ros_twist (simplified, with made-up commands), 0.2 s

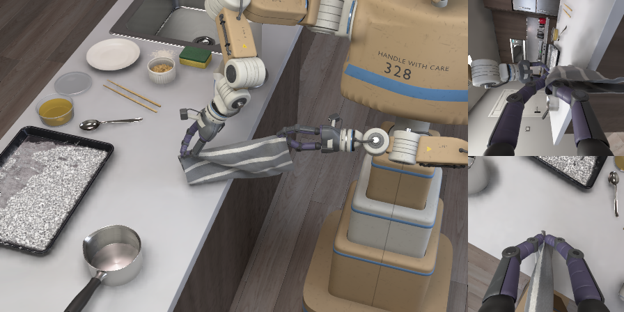R 401 -552 1034, 18 -53 -83, -88 -46 11, 0, tips 0 -10 148, 0 5 148. L 307 -313 1066, 12 -99 -9, -15 7 -99, 0, tips 0 7 147, 0 -7 148. Camera 1513 -12 2239, -66 -24 -71, -32 95 -2

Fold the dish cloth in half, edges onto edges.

right_twist: {linear: {x: 0.138, y: 0.040, z: -0.097}, angular: {x: -0.18, y: 0.14, z: 0.02}}
right_gripper: {position: 0.000}
right_thumb: {thumb_x: 0.000, thumb_y: 0.028, thumb_z: -0.020}
right_index: {index_x: 0.000, index_y: -0.035, index_z: -0.037}
left_twist: {linear: {x: 0.082, y: 0.005, z: -0.051}, angular: {x: 0.03, y: 0.57, z: 0.11}}
left_gripper: {position: 0.000}
left_thumb: {thumb_x: 0.000, thumb_y: 0.000, thumb_z: 0.000}
left_index: {index_x: 0.000, index_y: 0.000, index_z: 0.000}
